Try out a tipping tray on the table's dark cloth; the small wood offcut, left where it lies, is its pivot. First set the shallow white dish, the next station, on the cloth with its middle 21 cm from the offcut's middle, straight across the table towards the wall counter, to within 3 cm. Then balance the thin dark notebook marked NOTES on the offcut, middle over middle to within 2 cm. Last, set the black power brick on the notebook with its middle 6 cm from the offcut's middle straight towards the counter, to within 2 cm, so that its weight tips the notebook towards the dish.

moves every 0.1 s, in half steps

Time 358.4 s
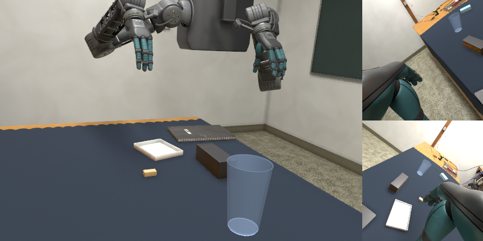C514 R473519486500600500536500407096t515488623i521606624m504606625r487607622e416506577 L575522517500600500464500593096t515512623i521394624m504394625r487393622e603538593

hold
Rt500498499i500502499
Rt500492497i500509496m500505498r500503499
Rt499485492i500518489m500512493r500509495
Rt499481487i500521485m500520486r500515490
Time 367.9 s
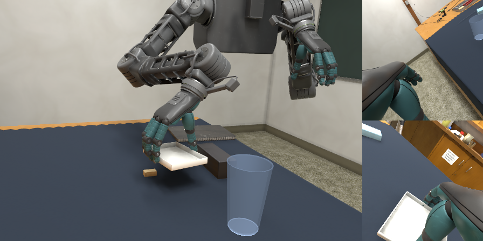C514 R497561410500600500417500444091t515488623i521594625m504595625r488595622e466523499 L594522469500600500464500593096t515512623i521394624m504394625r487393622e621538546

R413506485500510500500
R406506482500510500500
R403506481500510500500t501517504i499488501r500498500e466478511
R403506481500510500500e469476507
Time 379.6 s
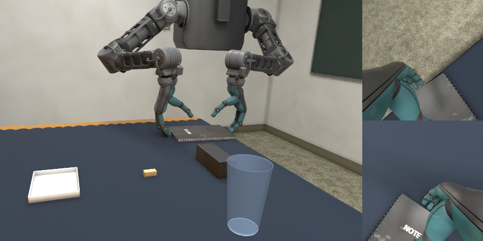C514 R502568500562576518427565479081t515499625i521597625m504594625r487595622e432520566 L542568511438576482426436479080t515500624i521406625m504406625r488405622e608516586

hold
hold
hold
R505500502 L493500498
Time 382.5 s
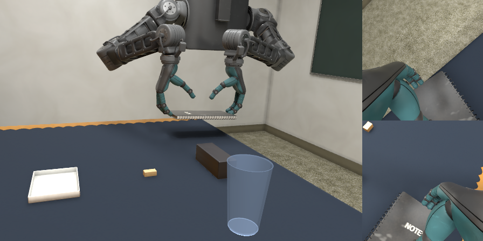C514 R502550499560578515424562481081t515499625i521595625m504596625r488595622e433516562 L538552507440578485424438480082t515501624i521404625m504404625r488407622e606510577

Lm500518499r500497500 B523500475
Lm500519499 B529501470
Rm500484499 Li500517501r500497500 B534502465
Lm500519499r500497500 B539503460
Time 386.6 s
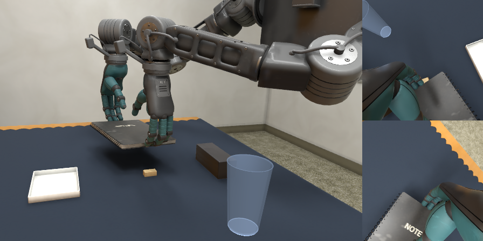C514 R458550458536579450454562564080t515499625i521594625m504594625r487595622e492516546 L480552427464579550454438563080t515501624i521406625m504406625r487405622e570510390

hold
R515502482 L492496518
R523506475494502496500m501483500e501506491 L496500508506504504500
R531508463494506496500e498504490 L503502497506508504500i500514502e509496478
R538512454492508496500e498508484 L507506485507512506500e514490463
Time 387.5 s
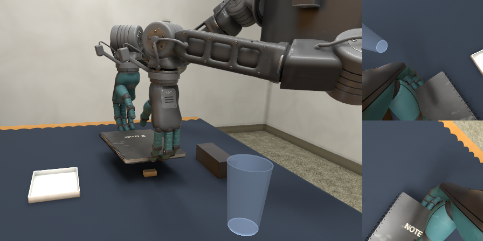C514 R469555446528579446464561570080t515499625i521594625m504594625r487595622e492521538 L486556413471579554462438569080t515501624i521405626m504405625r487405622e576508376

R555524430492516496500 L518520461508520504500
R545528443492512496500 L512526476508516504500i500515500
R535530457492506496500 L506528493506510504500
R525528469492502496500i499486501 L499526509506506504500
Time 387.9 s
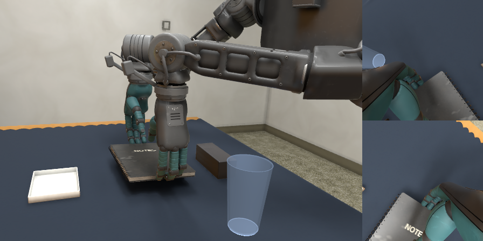C514 R476561437523579443471562573080t515499625i521594625m504594625r487595622e495527531 L490561402477579557469438573080t515501624i521406625m504406625r487405622e582509371

R515522477493502498500i499486502 L496520518
R511510479
L493502522
hold
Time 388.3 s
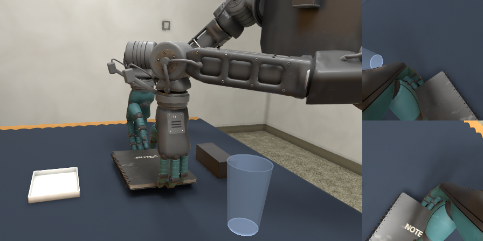C514 R477564436522579443471561574080t515499625i521594626m504594625r487595622e496528531 L491564401477579557470439573080t515501624i521406625m504406625r487405622e583510371

hold
Ri500486501 Li500514501
Ri500486500 L492500524508504504500
R511502483492502496500 L489504523508506504500
R511504483492504496500 L488506524508506504500
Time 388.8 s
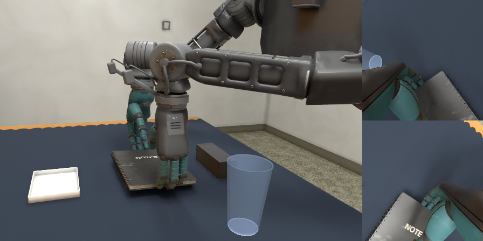C514 R477564436522579443472561574080t515499625i521594626m504594625r487595622e496528531 L491565401478579557470438573080t515501624i521406625m504406625r487405622e583510371

R508506482 L489506523
R507504485 L493504522
R505502492 L497502514
R503500497m500484499 L499500509
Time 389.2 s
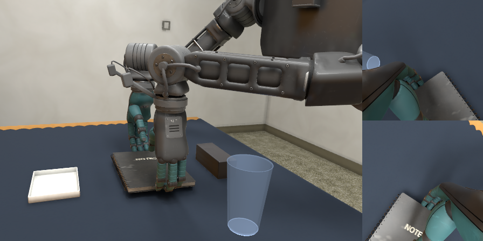C514 R477565437521579442473562574078t515499625i521592625m504593625r487595622e497528531 L490566401478579558472438573078t515501624i521407625m504407625r487405622e583510371

R503498501 L500498504
R499496503i499491500m499488499 L501498502506502504500i499510501m500512499
R497498503i499493500m500491499 L502498499i499507501m500509499
R498496505i500497501m500494500 L501496497i500504501m500505500
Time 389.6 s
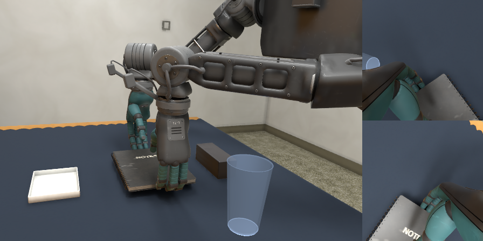C514 R476565439522577441473563573071t515499625i520585626m504585625r487595622e497528534 L491566399478577560473436572071t515501624i521414626m504415625r487405622e585511370

R499490509i500499501m500497500 L502490493i500501500m500502500
R497482510i500502500m500499500 L503482490i500499500m500499500
R496470506i500507499m500508500 L504470492i500493499m500492500
R498462501i500509499m500511501 L501460497i500491499m500490500
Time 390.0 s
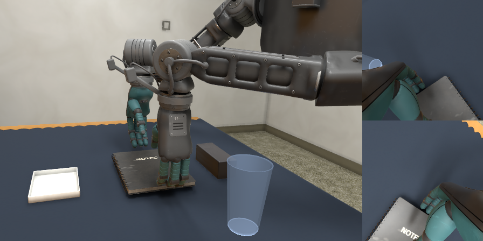C514 R476561441522577440474564572072t515499625i521587626m504585625r487595622e496527536 L492562398477576560474435572072t515501624i521413627m504415625r487405622e585510368

R500460500m500510500e487488499 L500460500m500491500e495480491
R498468501 L500470500
L500484500
R502496499
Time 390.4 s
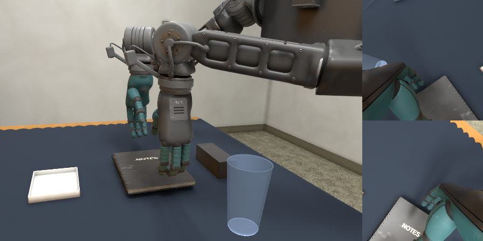C514 R476555441522577440474564572080t515499625i521594626m504594625r487595622e494525535 L492555398477576560474435572079t515501624i521406626m504406625r487405622e585507367

R502500499 Li500499500
hold
hold
hold
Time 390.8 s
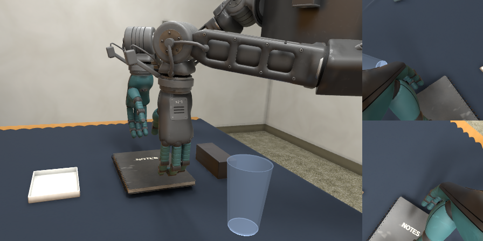C514 R476555441522577440474564572080t515499625i521594626m504594625r487595622e494525535 L492555398477576561474435572080t515501624i521406626m504406625r487405622e585507367

hold
hold
hold
hold
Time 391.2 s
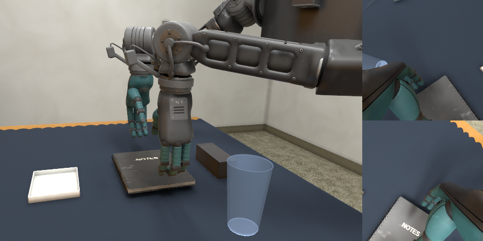C514 R476555441522577440474564572080t515499625i521594626m504594625r487595622e494525535 L492555398477576561474435572080t515501624i521406626m504406625r487405622e585507367

R496494508500494500500 L504496505497506499500
R491490516503488501500 L508492510495512498500
R488486524505484502500 L511488517493518498500
R486484525505480502500e481468522 L515490522490526497500
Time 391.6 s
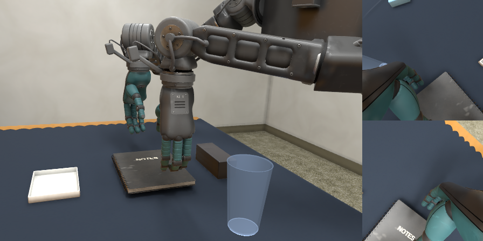C514 R474553444527578444466562570080t515499625i521594626m504594625r487595622e493523537 L494554400485579559481439577080t515501624i521406626m504406625r487405622e584506367

R487486522503482501500e479462525 L521492527489532498500
R489488521503484501500e482468521 L521496528487534499500
R492488518503486501500e485472518 L524500530487534499500
R491488516503486501500e487472518 L524500531487534499500
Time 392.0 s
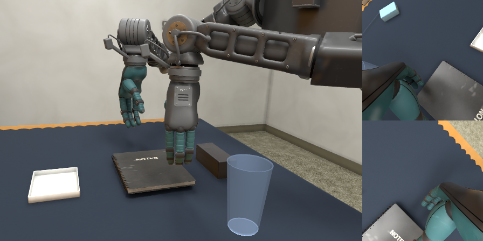C514 R472550449533580449457560567080t515499625i521594626m504594625r487595622e489515542 L500553407500585553501447585080t515501624i521406626m504406625r487405622e584504366

R490488519503486501500e489470517 L523498532487534500500
R489488521503486503500e490470519 L522500530488534502500
R489488521503484503500e492474518 L524500530486534503500
R489486521503482503500 L524500531486534503500
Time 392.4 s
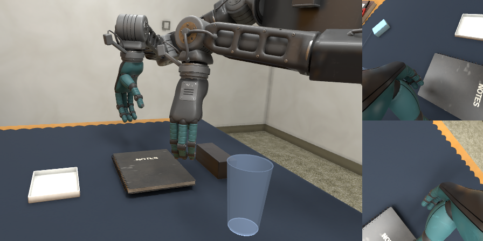C514 R470547454537581455448558563080t515499625i521594626m504594625r487595622e487509546 L505553413511590542525457587080t515501624i521406626m504406625r487405622e584503365

R489486523503482503500 L524500531486534503500
R488486524503482503500 L524500531489536504500
R488486524503482503500 L526500531489536504500
R487484522503482503500 L526500531488534507500
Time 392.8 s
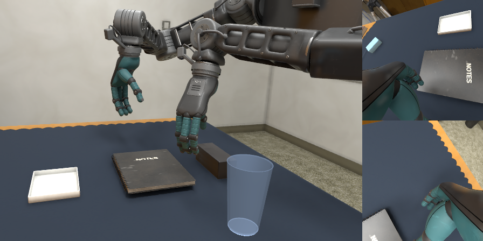C514 R468544459541583463438555556080t515499625i521594626m504594625r487595622e486505550 L511553419517594529549466581080t515501624i521406626m504406625r487405622e584502364

R489484521503482503500 L525500533490534508500e500488494
R489486521503482503500 L525500533490534508500
R491488521501484502500 L526500531490534508500
R492490518501486502500 L526500531491534510500
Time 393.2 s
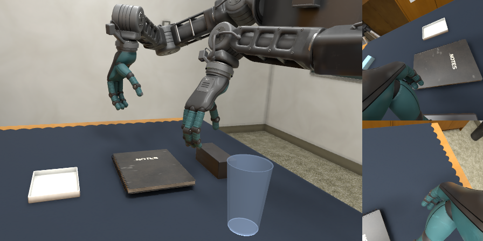C514 R465541464543585469431553549080t515499625i521594626m504594625r487595622e486500553 L517553426517597517570476567080t515501624i521406626m504406625r487405622e584500363

R493492515503488501500 L527502533491534510500
R493490515503488503500 L528502530493534509500
R491488516501488504500 L528502528493532509500
R490488519501486504500 L525506527493530509500
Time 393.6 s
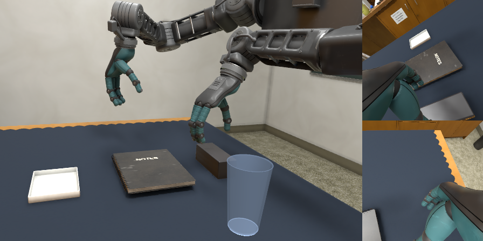C514 R464539468544586475425551543080t515499625i521594626m504594625r487595622e486497556 L523554432512599507586486548080t515501624i521406626m504406625r487405622e585499362

R489488521501484504500 L520512525495526508500e502494495
R489486521501484504500 L515514518498520507500
R492488518501486502500 L511514511500514504500
R495492515501488502500 L507512506499508503500
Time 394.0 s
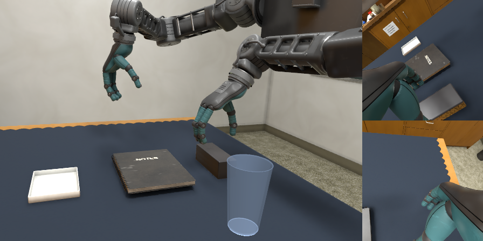C514 R462537472545587480420549535080t515499625i521594626m504594625r487595622e487492560 L525557435508600503593491537080t515501624i521406626m504406625r487405622e586498361

R496496508 L504506505
R497498503 L501502502
hold
R500500500
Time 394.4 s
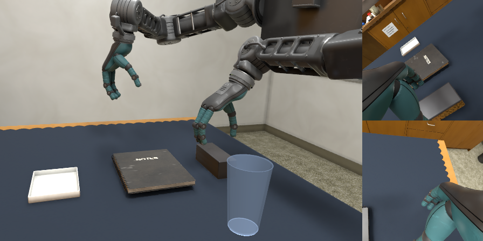C514 R461536473545588482419548533080t515499625i521594626m504594625r487595622e488491561 L526557436508600503593492535080t515501624i521406626m504406625r487405622e586499361

L500504500
L498518501
L497536499
L497552499
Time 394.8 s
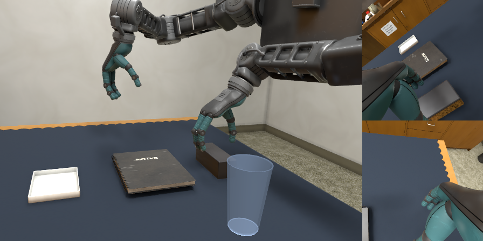C514 R461536473545588482419548533080t515499625i521594626m504594625r487595622e488491561 L525561436508600503593492535080t515501624i521406626m504406625r487405622e587501361

L497558499e505520507
L500550500e501516508
L500536500e502512506
L500518500
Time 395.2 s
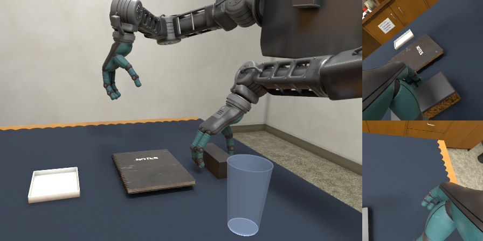C514 R461536473544588482419548533080t515499625i521594626m504594625r487595622e488491561 L525573436508600503593492535080t515501624i521406626m504406625r487405622e587505363

L500506500
hold
hold
L500502500t500493500i500505500m500506500r500505500
L500504500t500487500i500511500m500512500r500511500
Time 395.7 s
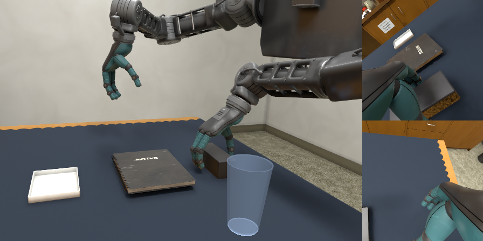C514 R461536473545588482419548533080t515499625i521594626m504594625r487595622e488491561 L525573436508600503593492535077t515499624i521407626m504407625r488406622e588505363

L500504500t500487500i500510500m500512500r500511500
Lt500488500i500510500m500512500r500511500
Lt500489500i500511500m500512500r500512500
Lt500490500i500511500m500512500r500512500
